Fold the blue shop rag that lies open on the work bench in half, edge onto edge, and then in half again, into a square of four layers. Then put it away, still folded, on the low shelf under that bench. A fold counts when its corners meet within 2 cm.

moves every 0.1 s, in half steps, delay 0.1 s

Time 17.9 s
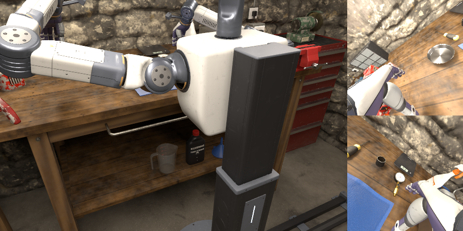C530 R503594596501600497462503592096t515488623i521606624m504606625r487607622l472604602e587574552 L385566494497600498561500421096t515512623i521394624m504394625r487393622l472396602e406544397

L474528457502490493500e501540471
L482532463502492493500e501542473
L488536472502496493500e500546477
L495536481502498491500e498544486
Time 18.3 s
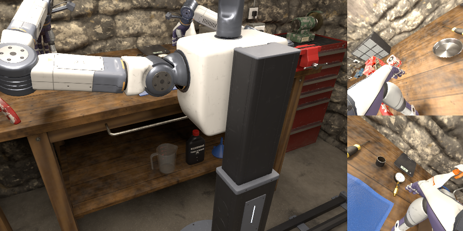C530 R503594596501600497462503592096t515488623i521606624m504606625r487607622l472604602e587574552 L380572485502600500567499426096t515512623i521394624m504394625r487393622l472396602e407553390

L500538492502500491500e496548493
L507538502502502491500e493546504
L513536511500504494500
L519532518500506494500e491540515
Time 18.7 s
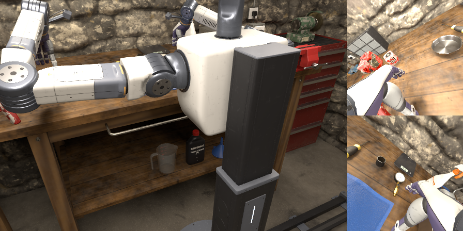C530 R503594596501600497462503592096t515488623i521606624m504606625r487607622l472604602e587574552 L380580482508600501567496426096t515512623i521394624m504394625r487393622l472396602e406563388

Re502496501 L525528524501510496500e490542523
L529524532501512496500e489540530
L533518537501512498500e488528534
L534514543499512498500e488522540
